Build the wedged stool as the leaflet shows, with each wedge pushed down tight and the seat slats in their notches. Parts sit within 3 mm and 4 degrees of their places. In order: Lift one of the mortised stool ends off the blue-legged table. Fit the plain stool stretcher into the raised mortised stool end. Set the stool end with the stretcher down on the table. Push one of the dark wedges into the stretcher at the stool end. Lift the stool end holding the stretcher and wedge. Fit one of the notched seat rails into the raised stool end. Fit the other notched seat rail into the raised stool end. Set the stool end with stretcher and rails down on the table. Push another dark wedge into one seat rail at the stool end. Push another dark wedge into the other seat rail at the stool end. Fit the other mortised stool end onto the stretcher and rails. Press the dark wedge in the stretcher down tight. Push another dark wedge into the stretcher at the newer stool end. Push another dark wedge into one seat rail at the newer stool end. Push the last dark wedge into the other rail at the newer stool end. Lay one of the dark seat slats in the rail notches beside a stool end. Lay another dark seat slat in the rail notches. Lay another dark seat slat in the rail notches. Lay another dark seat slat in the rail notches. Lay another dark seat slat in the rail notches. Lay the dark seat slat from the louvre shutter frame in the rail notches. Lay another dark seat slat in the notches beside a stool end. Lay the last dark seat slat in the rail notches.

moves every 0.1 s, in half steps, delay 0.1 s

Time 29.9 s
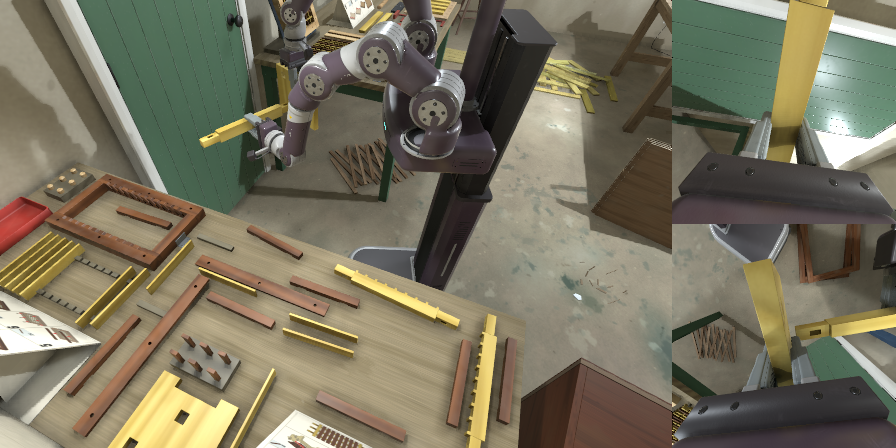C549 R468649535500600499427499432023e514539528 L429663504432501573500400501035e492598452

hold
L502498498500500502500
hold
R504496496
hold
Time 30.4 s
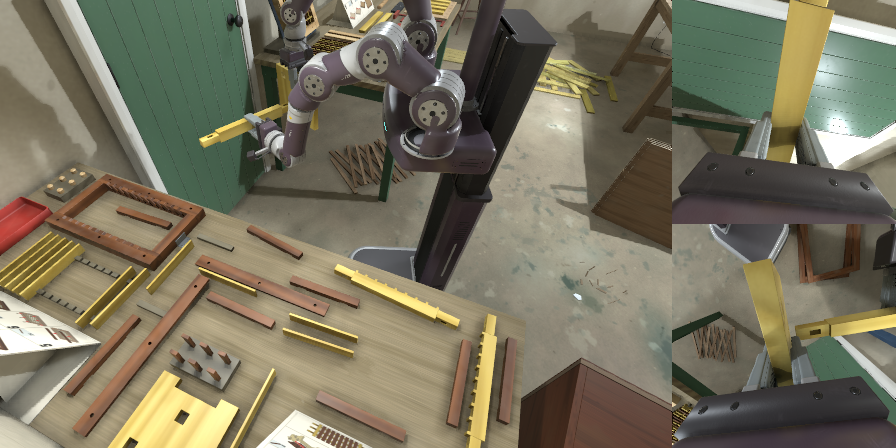C549 R468649535500600499427499432023e514539528 L429663504432500573500400501035e492599452

R504496496
hold
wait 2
L504498500
L506498502
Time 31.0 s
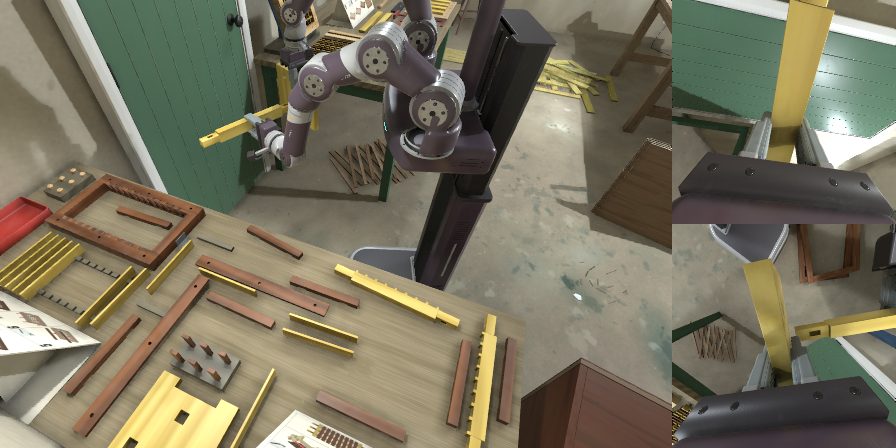C549 R468649535500600499427499432023e514539528 L429663504432500573500400501035e492599452

L506498504
L506498504500502500500
L508500503
L510500505
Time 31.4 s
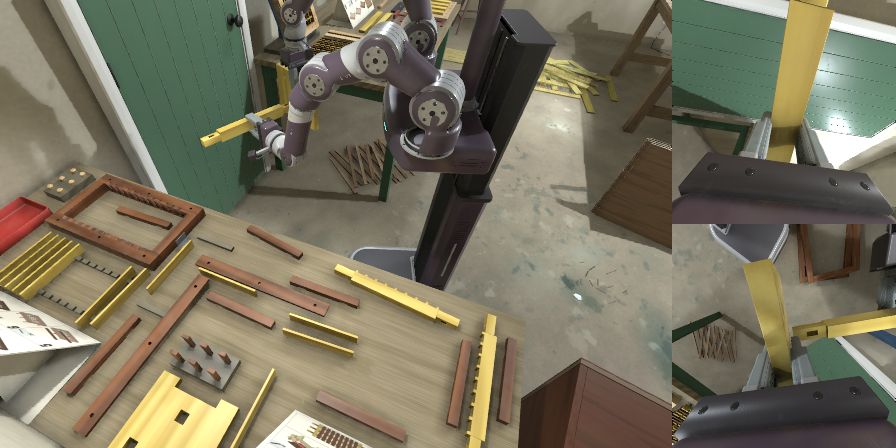C549 R469649535500600499427499432023e514539528 L430663505432500574500400501035e492599452

L513498507
L511496507
L508496505
L508496505
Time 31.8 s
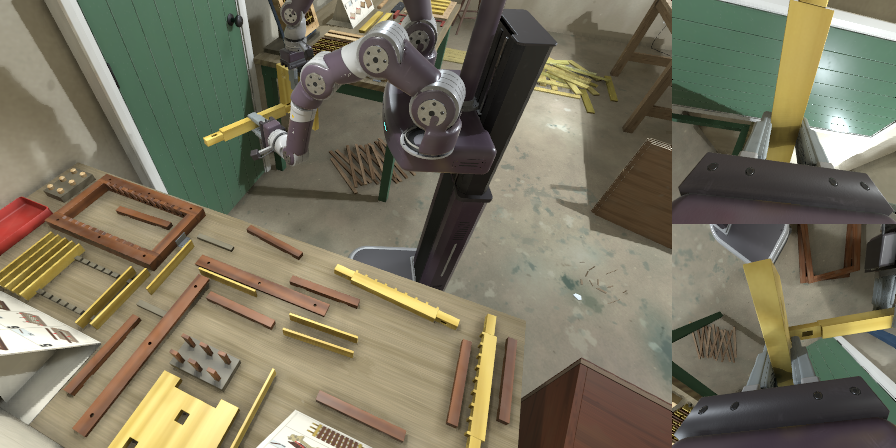C549 R469649535500600500427500432023e514539528 L432663506433501574500400501035e493599453

L510496505
L510496505
L511498507
L511498507
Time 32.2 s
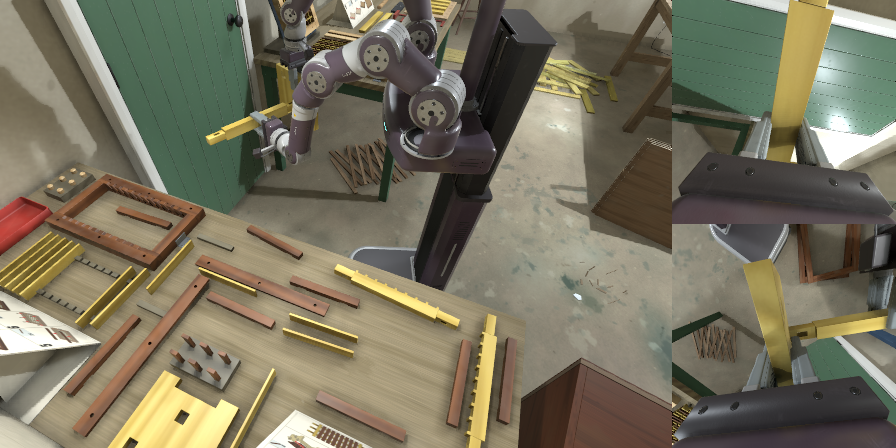C549 R468649535500600499427499432023e514539528 L433663508432500574500400501035e494598455

L510498505
L510498505
L512498505
L513498507
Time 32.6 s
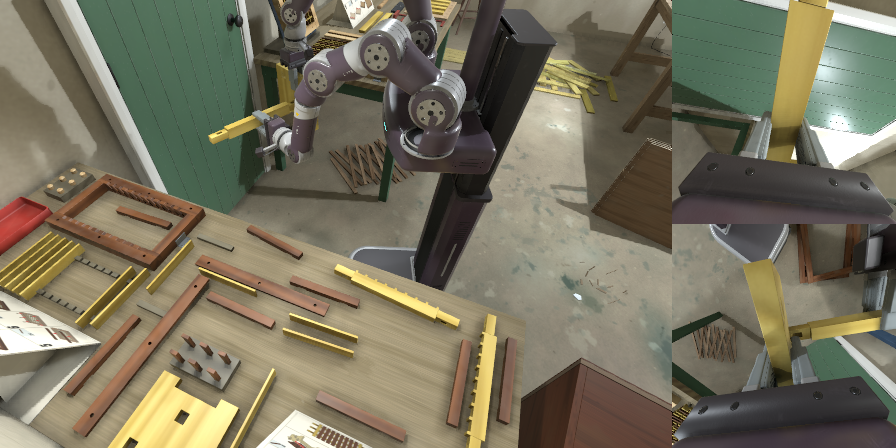C549 R468649535500600499427499432023e514539528 L435663509432500574500400501035e495598456

L511498507
L510498505
L510498505
L511498507498500502500
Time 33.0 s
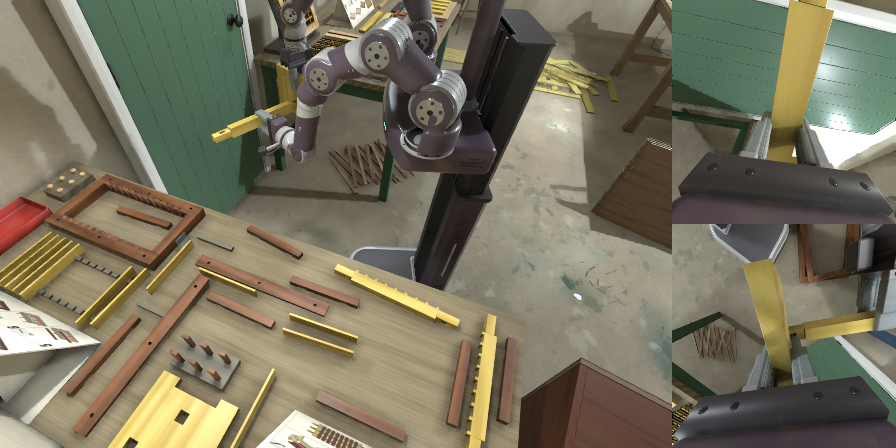C549 R469649535500600499427499432023e514539528 L437663511432500574500400501035e496598457

R502496498 L511496507
L511498507
L510498505
L510498505
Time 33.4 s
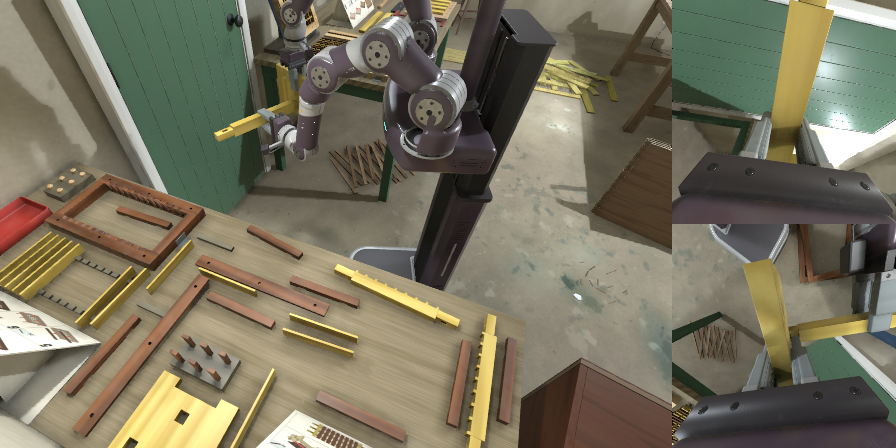C549 R469649535500600499427499432023e514539528 L439663513432501574500400501035e497598459

L511498507
L511498507
L510498505
L510498505
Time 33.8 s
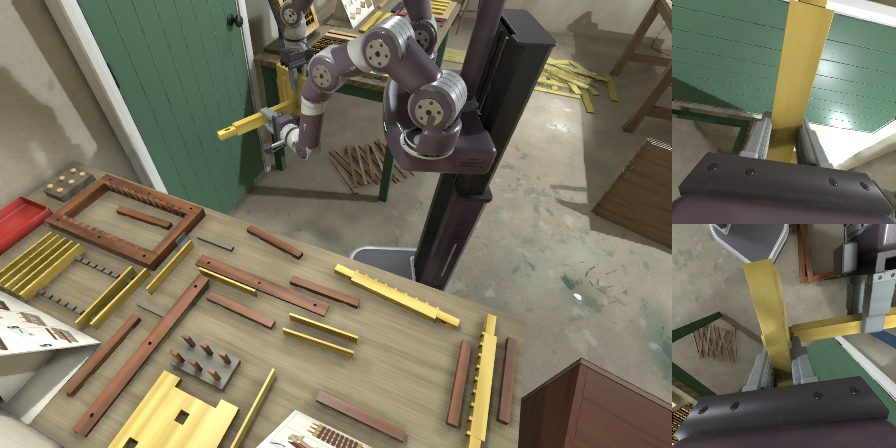C549 R468649535500600499427499432023e514539528 L440663514432501574500400501035e498598460

L510498505
hold
hold
L502498500500500502519
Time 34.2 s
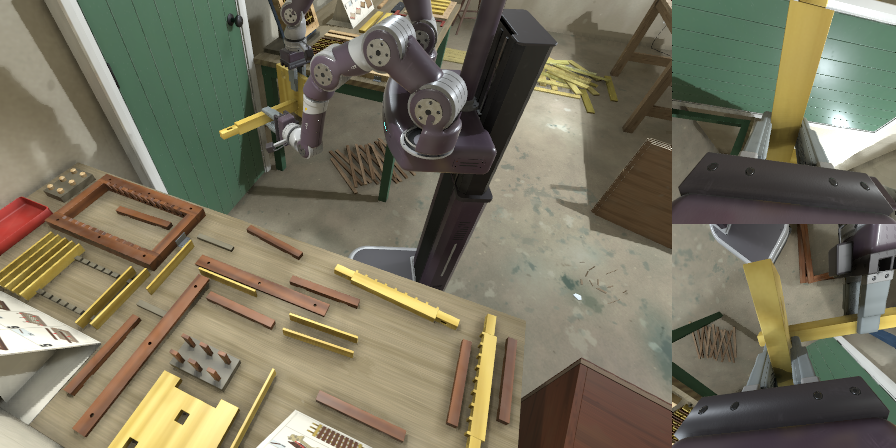C549 R469649535500600499427500432023e514539528 L442663515432501574500400501035e499597462

L502504500
L502508498500500500500
L502506496
L502504498
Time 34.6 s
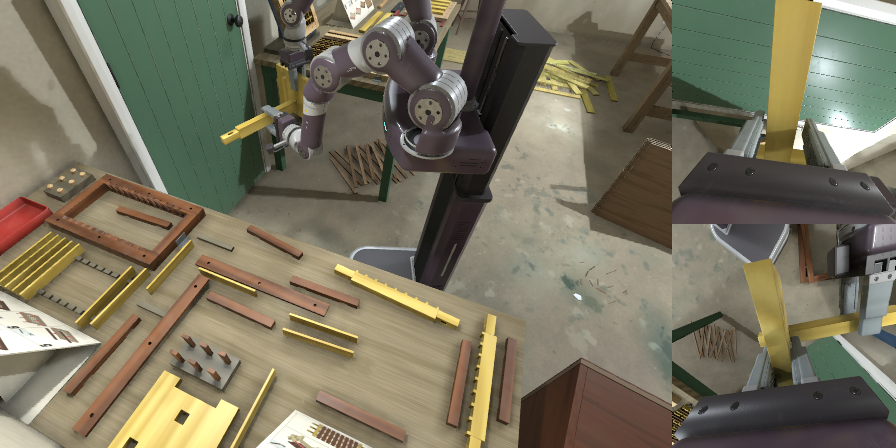C549 R469649535500600500427500432023e514539528 L441665515432500574500400501054e499599462

hold
hold
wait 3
L504496494
hold
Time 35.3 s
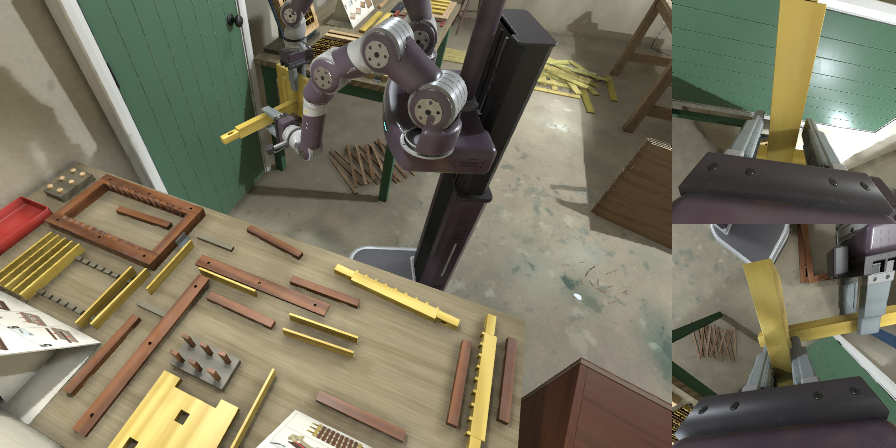C549 R469649535500600500427500432023e514539528 L441665515432500574500400501054e499599462

L504498496
hold
hold
L507498491
L515496483
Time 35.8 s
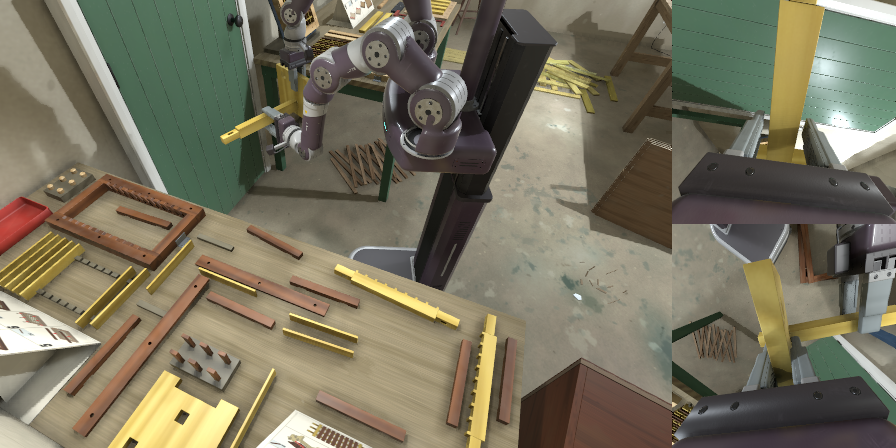C549 R469649535500600500427500432023e514539528 L442665515432500574500400501054e498599461

L526496468
L531498455500498498500
L514502445497494490500
L487504437497488482500
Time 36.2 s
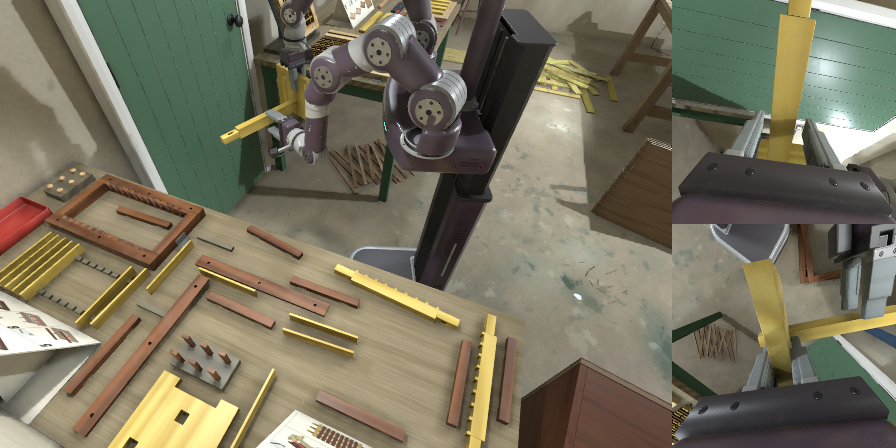C549 R469649535500600500427500432023e514539528 L446665509432501573499400501054e499597459

R502496498500502502500 L454506423496478472500
R502496500500504502500 L432508407495470464500
R504496506498514500500 L427510389495462458500
R507498509498524500500 L434508377496456456500
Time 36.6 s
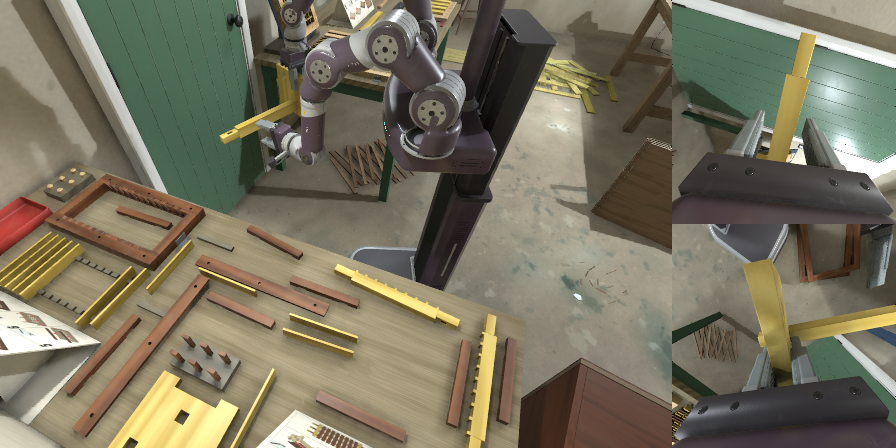C549 R468649535500600500426500433023e514539528 L438667494424517563481402503054e496590451

R509500515496538500500 L445506368499452458500
R512500519496548500500 L457502363499452460500
R512502523494552500500 L475498360501450460500
R510502523494554500500 L492496356503448458500
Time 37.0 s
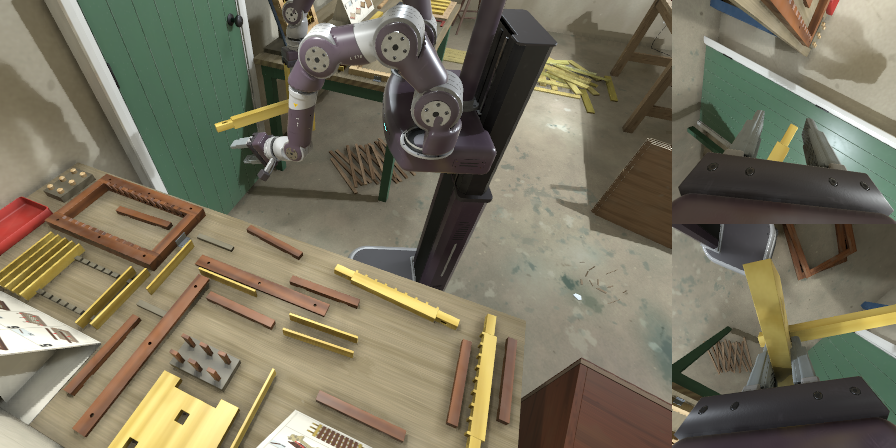C549 R470650538500600497411499455023e514539530 L425669467417542537453412494054e493578441

R510502523494556500500 L511492357505446457500
R510500523496556500500 L527490359509446457500
R510500523496554498500 L547488366513446457500
R510500525496554498500 L564486372517444457500
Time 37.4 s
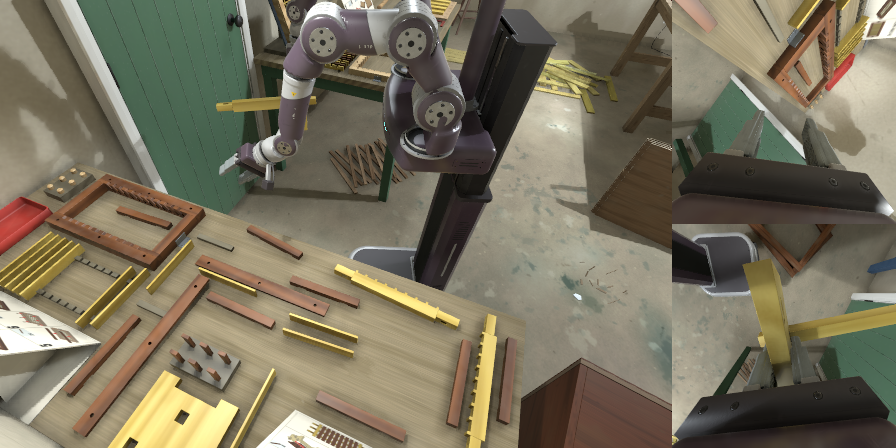C549 R472651543499600494400498494023e515540534 L426668438425565510435430470054e496566431

R510502525496556500500 L577480385519444456500
R512502525496556500500 L586472399521444458500
R512500525496556498500 L597466410523442458500
R512500525494556498500 L608464421523442460500
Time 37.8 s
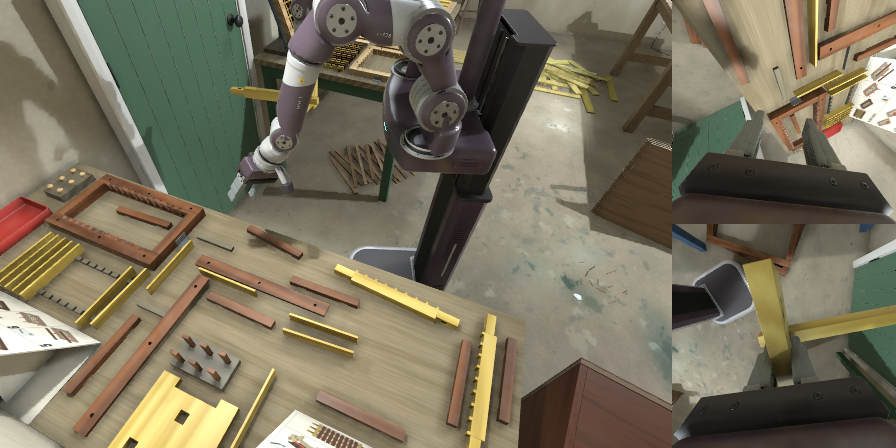C549 R474652549497600491406501535023e516540538 L441664414447585495436457436054e503553420

R510502525494556498500 L617460430523442460500
R510504525496554498500 L623454434521440462500
R510504525496554496500 L626454446519440462500
R510502523496554496500 L622458464517444465500
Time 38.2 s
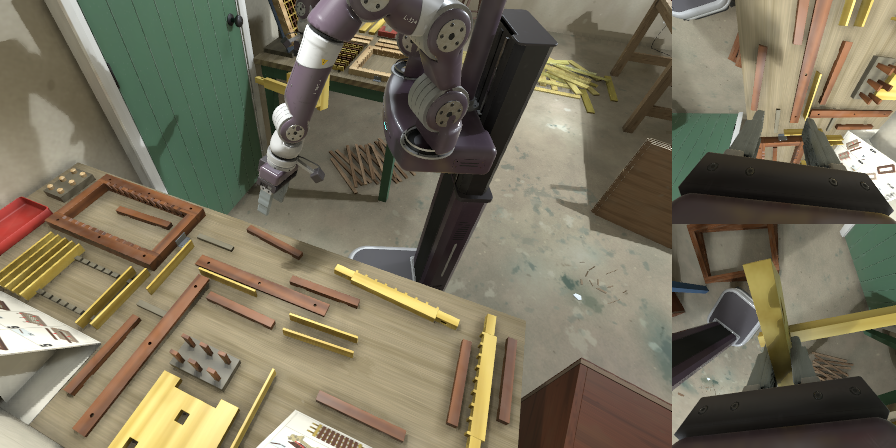C549 R476653554495599488429505570023e516541543 L464655400475597494461484409054e514541414

R508502525496556498500 L601464478514456471500
R508502525496556498500 L573472488510468477500
R510504525494556496500e498500522 L544484494505480486500e512492497
R508504525494554496500 L522492496501490492500
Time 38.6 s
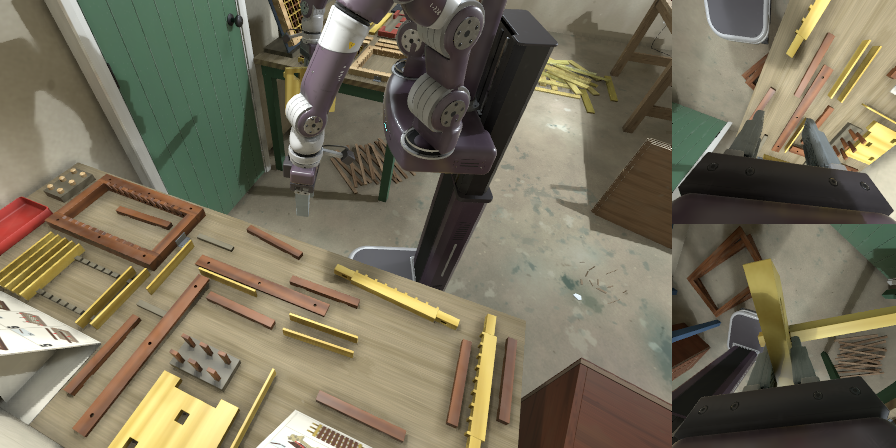C549 R477655559493599486463510592023e517542547 L484648394496600499491499400054e523534411

R508504527496554496500
R510504527496554496500
R512500525494556496500
R512500523494556496500
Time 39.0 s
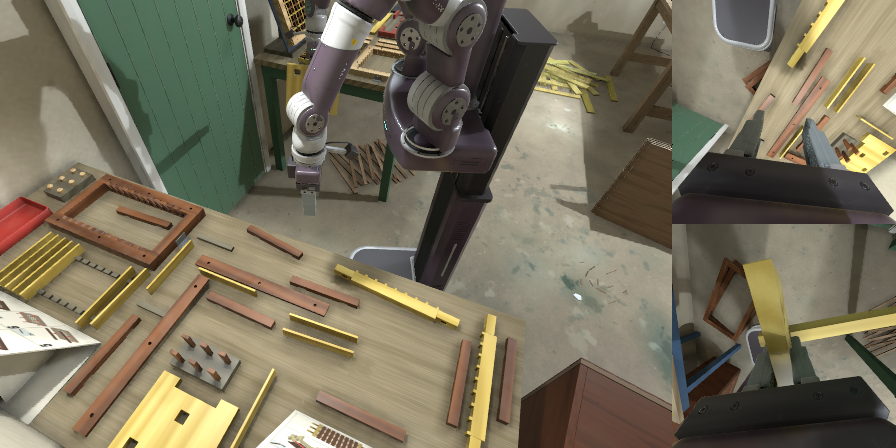C549 R479656565490598485503516599023e517543551 L487647394499600500495500400054e524534411

R512502523496554494500
R510504523496554494500
R510504523494550496500
R510502521494544496500
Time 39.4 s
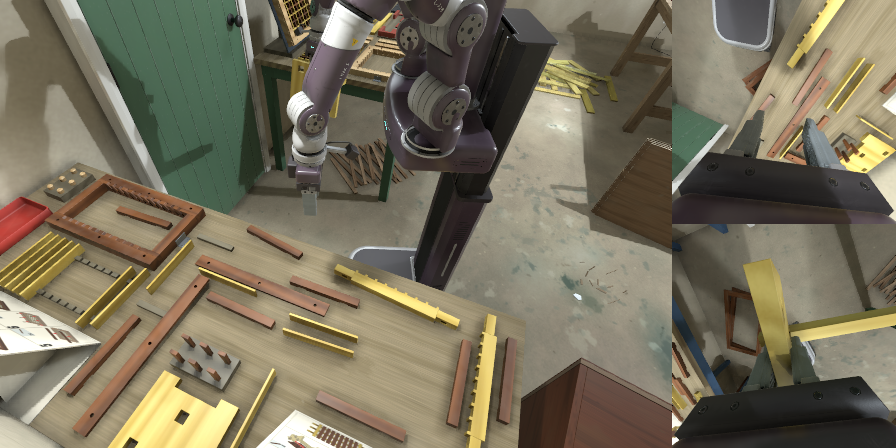C549 R481658570487598484543520588023e518544555 L487647394499600500495500400054e524534411

R509500515496532496500
R507496507500520498500
R504496502500510500500
hold
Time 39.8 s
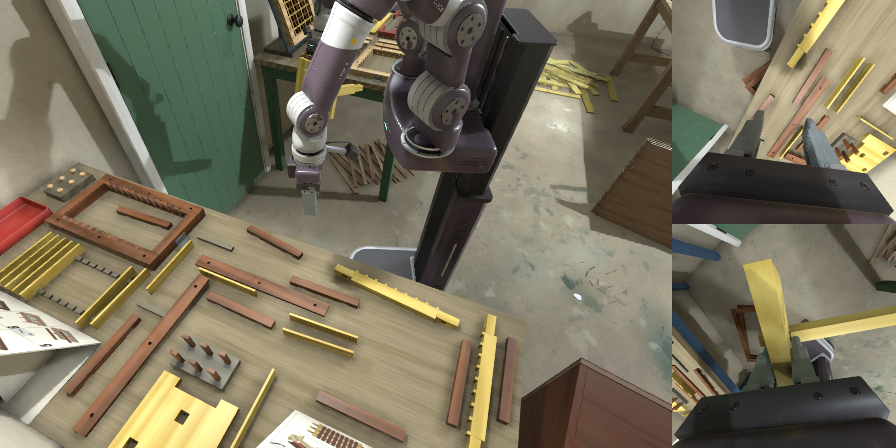C549 R482659574485598484564522574023e520544557 L487647394500600500495500400054e524534411

R502496498500500498500
hold
R502496500
hold
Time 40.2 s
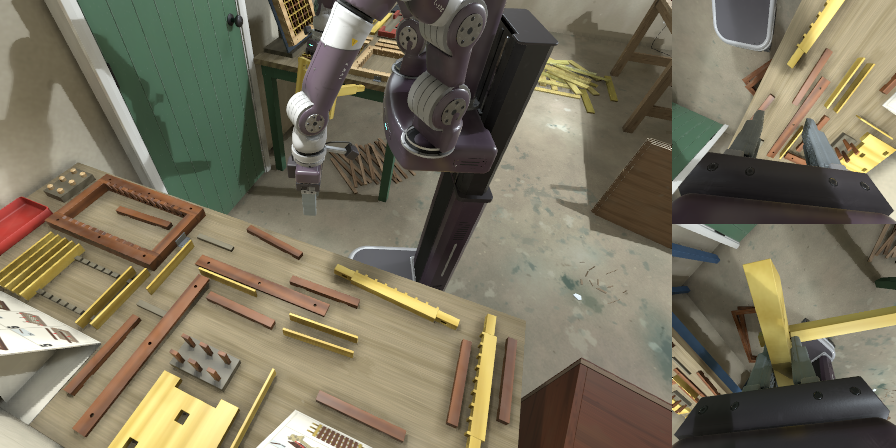C549 R482658574485598484565522573023e519544557 L487647394499600500495500400054e524534411

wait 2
B500500501
B500500505
B500500510
B500500516
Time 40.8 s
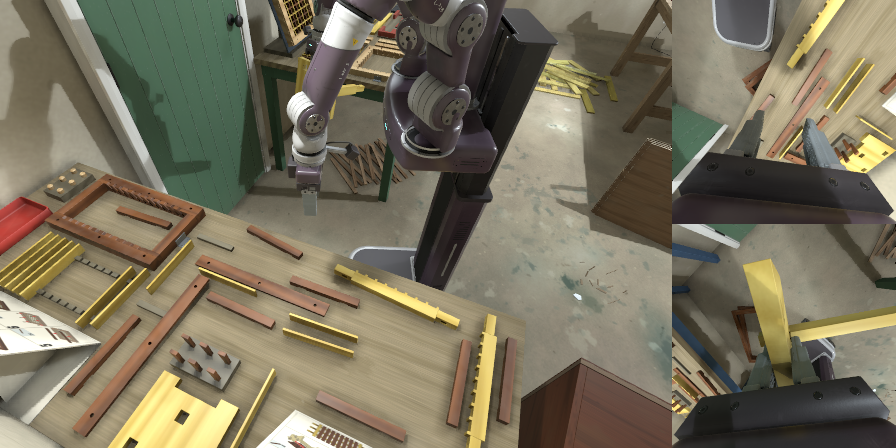C549 R481659573485598484565522573023e519544557 L487647394499600500496500400054e524534411

B501501521
B501501527
B501501533
B500500538
